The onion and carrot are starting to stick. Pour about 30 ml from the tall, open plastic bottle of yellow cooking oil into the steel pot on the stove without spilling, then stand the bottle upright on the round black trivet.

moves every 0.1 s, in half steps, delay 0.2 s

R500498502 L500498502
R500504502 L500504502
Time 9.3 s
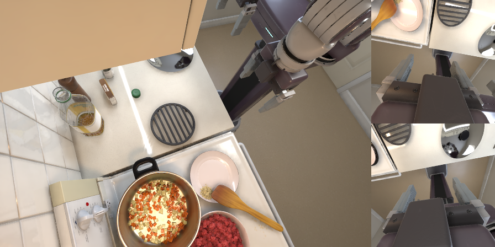C569 R548598369500600500463500593094e570492413 L562599310500600500463500593094e600491337

R502516502e500516500 L500516502e500516500
R502530502e500534502 L502530502e502534502
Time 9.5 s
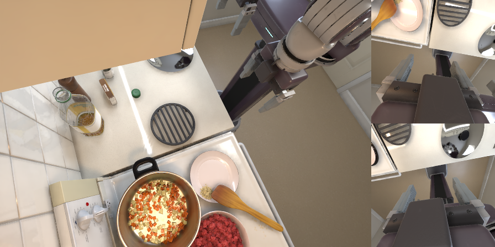C569 R548598369500600500463500593094e570492413 L562599310500600500463500593094e600491337

R500542502e500542500 L502542502e500542500
R500550502e497544494 L500548502e495544497
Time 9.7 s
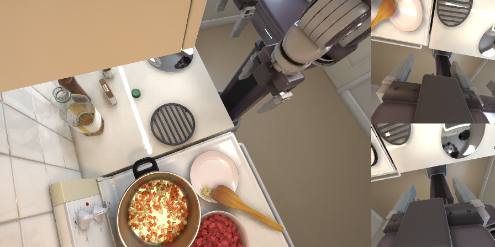C569 R548601369500600500463500593094e570494413 L562601310501600500463500593094e600492337

R500548502e497544496 L501546504e496542499
R500542502e500542500 L500542502e500542500
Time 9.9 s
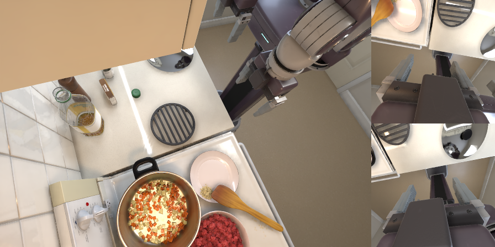C569 R548606369500600500463500593094e570499413 L562607310500600500463500593094e600497337

R501540504e500540502 L500540502e500542500
R503540504e500542500 L502540502e500542500
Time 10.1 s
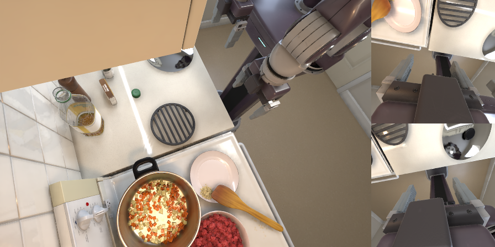C569 R548611369500600500463500593094e570504412 L562612310501600500463500593094e599502336

R502538502e500540502 L503538504e502540502
R500534502e503538504 L500534502e503538504
